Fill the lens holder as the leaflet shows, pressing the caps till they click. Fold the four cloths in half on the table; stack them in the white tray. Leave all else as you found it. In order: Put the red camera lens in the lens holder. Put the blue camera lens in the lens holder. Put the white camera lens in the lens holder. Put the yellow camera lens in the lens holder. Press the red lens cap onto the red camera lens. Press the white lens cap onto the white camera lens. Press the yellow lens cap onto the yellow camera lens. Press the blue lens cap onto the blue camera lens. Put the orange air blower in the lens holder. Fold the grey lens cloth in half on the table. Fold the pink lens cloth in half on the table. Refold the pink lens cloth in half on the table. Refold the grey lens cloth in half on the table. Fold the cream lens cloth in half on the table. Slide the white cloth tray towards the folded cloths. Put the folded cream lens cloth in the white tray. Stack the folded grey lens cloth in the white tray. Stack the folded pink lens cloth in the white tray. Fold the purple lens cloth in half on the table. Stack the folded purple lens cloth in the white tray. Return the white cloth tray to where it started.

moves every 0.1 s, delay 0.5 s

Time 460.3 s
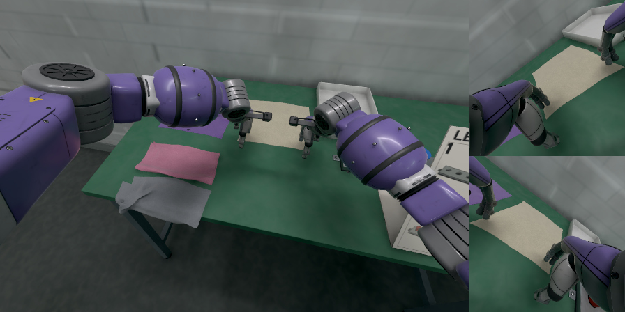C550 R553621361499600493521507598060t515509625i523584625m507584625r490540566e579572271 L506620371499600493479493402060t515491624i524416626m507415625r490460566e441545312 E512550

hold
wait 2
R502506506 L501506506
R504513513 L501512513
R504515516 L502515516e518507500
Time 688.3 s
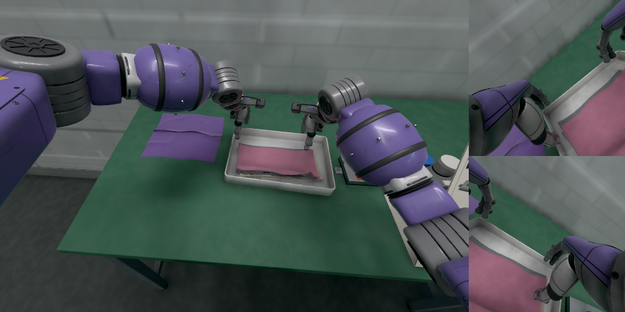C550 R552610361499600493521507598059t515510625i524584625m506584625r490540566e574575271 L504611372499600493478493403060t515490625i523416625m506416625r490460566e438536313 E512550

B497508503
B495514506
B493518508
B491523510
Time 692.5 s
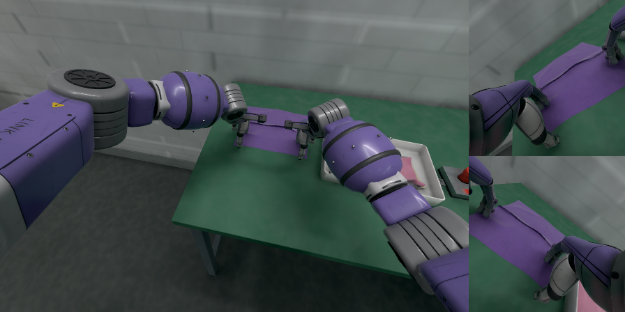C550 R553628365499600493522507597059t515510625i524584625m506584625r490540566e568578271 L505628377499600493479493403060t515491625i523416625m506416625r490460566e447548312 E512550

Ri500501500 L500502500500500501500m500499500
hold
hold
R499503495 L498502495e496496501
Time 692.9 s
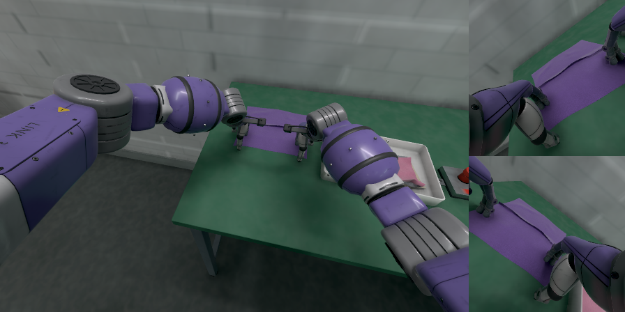C550 R553630365499600494522506597059t515510625i524584625m506584625r490540566e568578272 L505630377499600493479493403060t515491625i523416625m506416625r490460566e447549312 E512550

R498503489m500501501 L497502489
R497502484 L496502483
R496502481m500496501 L495502479i500501500m500503501
R495503479m500494500 L495502477i500502500
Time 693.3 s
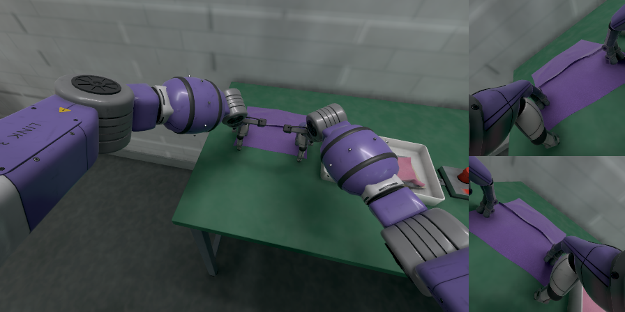C550 R553630365499600494522506597059t515509625i523584625m506584625r490540566e568578272 L505630377498600494479493403060t515491625i523416625m506416625r490460566e448549312 E512550

R495503478m500493500 L495502478m500505501
R496503477m500492500 L495502478i500501500
R496503478m500492500 L494502478m500507500e487497498
R497502478m500492499 L495502478i500499500m499507499e488497498
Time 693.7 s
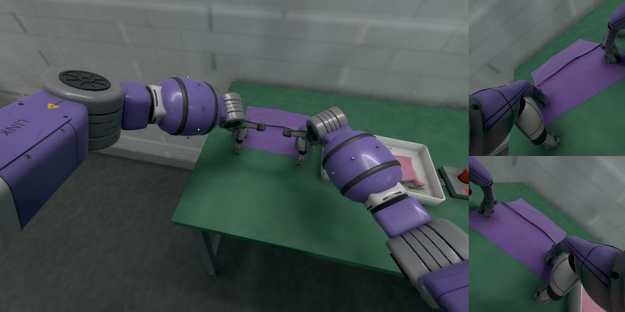C550 R551629360499600495522505598063t515509625i524585625m506590626r490540566e571581267 L503630371498600494479494402062t515491625i524415625m506412625r490460566e442547312 E512550

R497502477 L496502478m499507499e489498498
R497502477m500495499e510505486 L496503478e489500498
R496502478i500499500 L496503478m500504500e490500497
R495502478m500502500 L495503478
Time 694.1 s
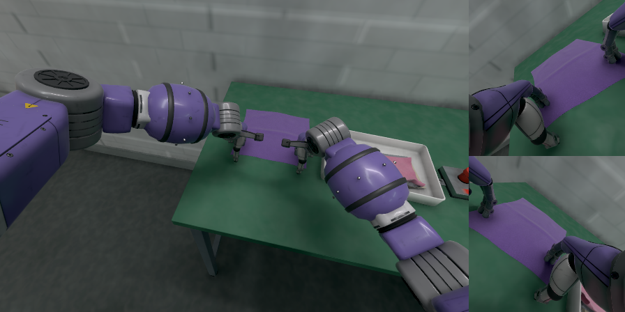C550 R549630351499600495522505597061t515509625i524585625m507587626r490540566e574586260 L501630363498600495479494402061t515491625i523416625m507413626r490460566e436546311 E512550

R494501479i500496500m500504501 L495503479i500503500m500501500
R495501479i500495500m500504501 L495503478i500504500
R495501479m500503500 L495502478i500505500m500501500
R496502479i500499500 L495502478m500501500
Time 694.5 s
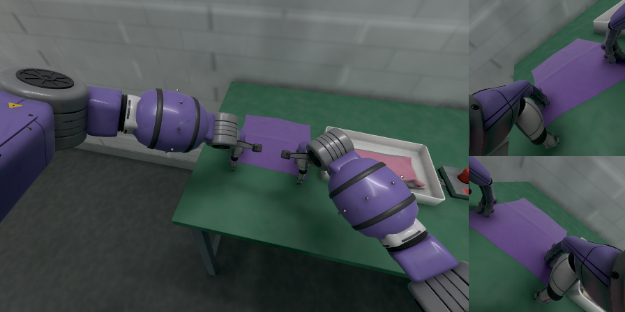C550 R548630342499600494522506597059t515509625i524587625m506580625r490540566e578588254 L500630354498600494479494402060t515491625i524413625m506418625r490460566e431546310 E512550

R497502481i500501500 L494502480
R498502488m500497500 L496502487
L498502494i500499500
Rm499496500
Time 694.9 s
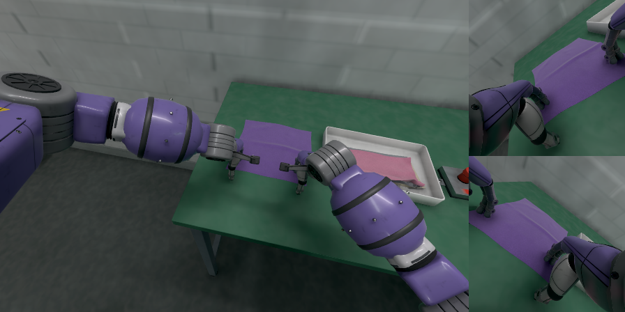C550 R545630332499600494522506597060t515509625i524583625m507587625r490540566e579590248 L497630345498600494479494402060t515491625i524416625m506416625r490460566e427547309 E512550

Rm499495500 Lm500503500
B499500500
Rm500495500 Li500499501 B490500500
Rm500494500 B475500500
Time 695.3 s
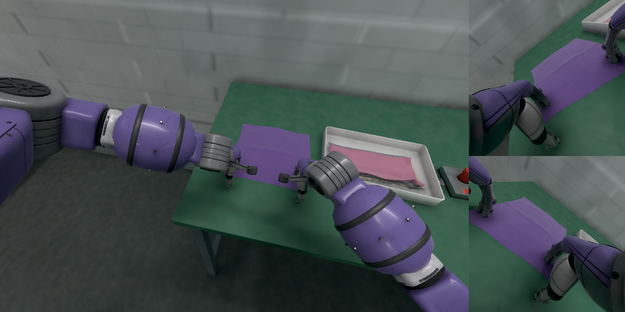C550 R545630329499600494522506597061t515509625i524584625m507587625r490540566e581591244 L496630341498600494479494402060t515491625i524417625m506415625r490460566e424548308 E512550

R499501495m500494501 Li500499500 B461500499
Rm499493501 Li500506500 B455500499
Li500508500m500499500 B458500500
Rm500495500 Li499507500m500498500 B472500500
Rm500498500 Li499506500
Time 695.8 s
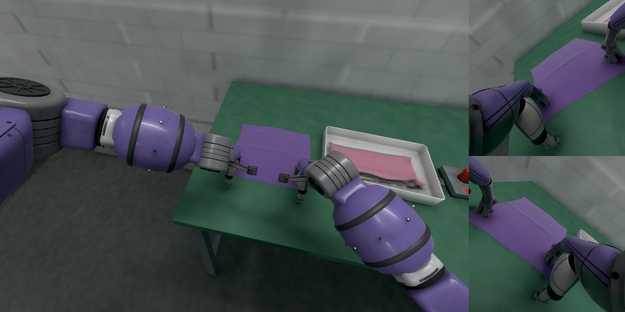C551 R545630328499600494522506597061t515509625i524584625m506587625r490540566e580591241 L496630340498600494479494402061t515491625i524413626m506416625r490460566e423547304 E512550

Rm500501499
Rm500504499 Li500501500
Ri500501500m500506500 Li501496500
Rm501506500 Li501493500m500497501
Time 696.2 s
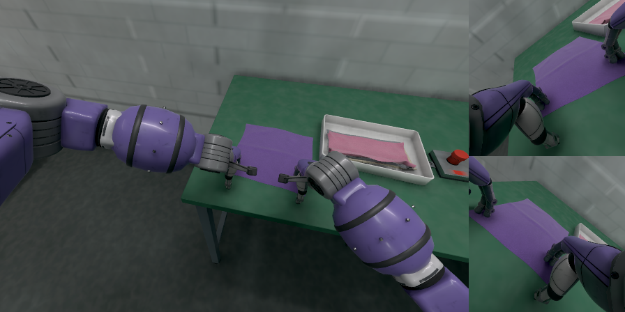C550 R545630329499600494522506597058t515509625i524584625m506581626r490540566e580592244 L496630341498600494479494402060t515491625i524414625m506417625r490460566e424548308 E512550

Ri500503501m501504501 Li501493500m500497501
Ri500503501m501504501 Li501494500
Rm500503501 Lm500497501
Ri500504500 Li500495501
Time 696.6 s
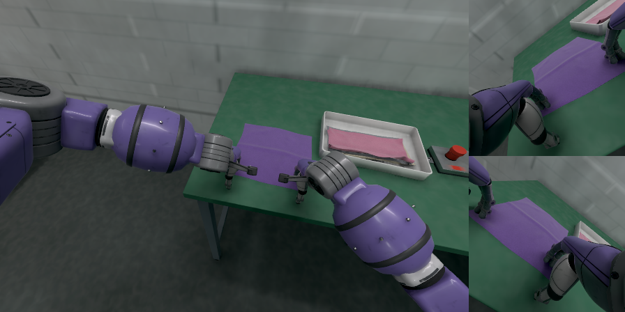C550 R544630328499600493522507597057t515509625i524581625m506581625r490540566e580591244 L496630340498600494479493403056t515491625i523423625m506418625r490460566e424548307 E512550

Lm500496501
R500500501i500503499 L500501501500500500500
Rm500501500 L500501501i500497500
Ri500500499
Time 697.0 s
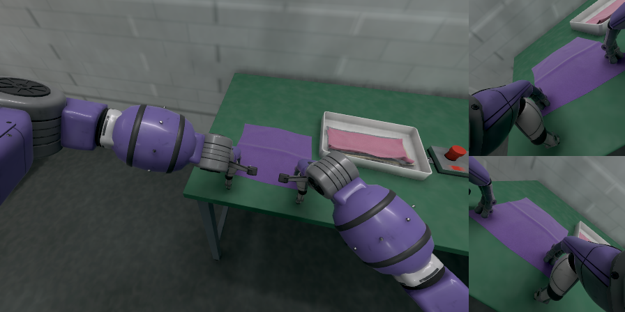C550 R544630328499600494522506597059t515510625i524583626m507585625r490540566e581591245 L496630340498600494479493403059t515491625i524416625m506417625r490460566e424548308 E512550

R500500501i500499500 L500500501
R501496502i500498500 L501496502
R502493504500500501500m500499500 L502493505499500500500i500500499
R503494507 L505494511i500502500m500501500
R504498509 L506498515
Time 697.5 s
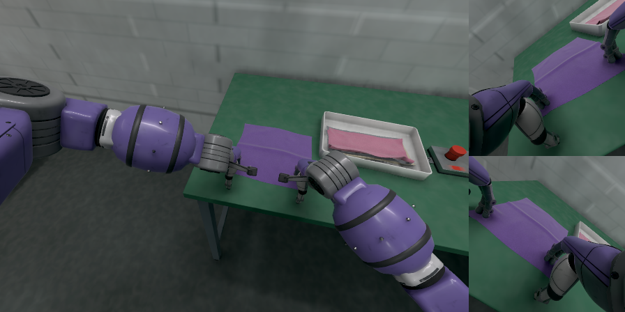C550 R544630328499600493522507597061t515510625i524586625m507586625r490540566e580591245 L496630340498600494479494403060t515491625i524415626m506416626r490460566e424548308 E512550

R503500511 L507499517i500502500m500502499
R502502510 L506500516
R501503506 L504503510
R501506503 L501507504
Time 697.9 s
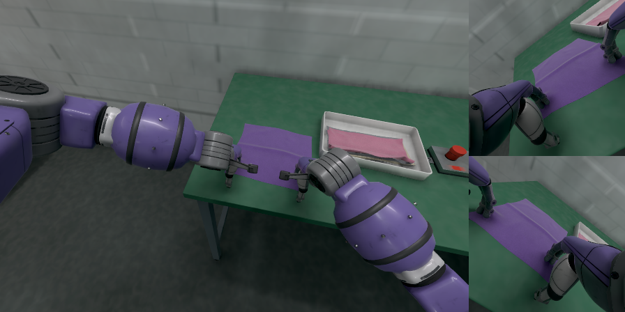C550 R545628329498600493522507597060t515509625i524584625m507585625r490540566e581591246 L497628341498600493479493403062t515491625i524413625m506413626r490460566e425546308 E512550

R500507502 L500508502
R500507501 L500508501
R499504497 L499505496e500500500
R498503492 L497504490
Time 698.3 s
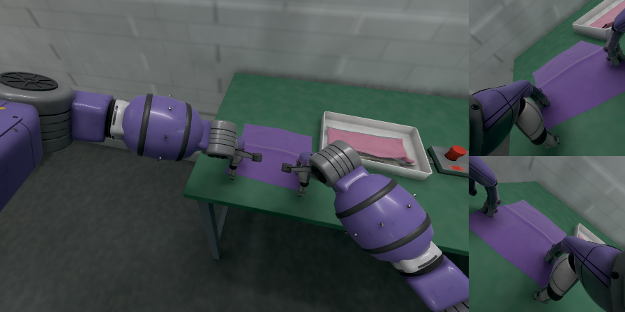C550 R546628333498600493522507597060t515509625i524584625m506585625r490540566e580590248 L500628348498600493479493403060t515491625i524416625m506415625r490460566e428547309 E512550

R497503486 L495505483m500500501
R496503482m500497500 L494505479
R496503480m500494500 L494504477m500505501
R496503480 L495504476m500509500
